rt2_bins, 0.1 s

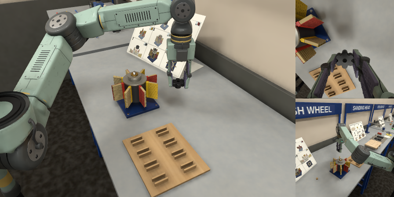R 732 92 992, 1 0 -100, 90 -43 1, 40. Base. Camera 367 -442 1396, 34 73 -60, 90 -43 -2

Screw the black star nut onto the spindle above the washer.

0 116 140 133 128 128 140 204 128 128 128
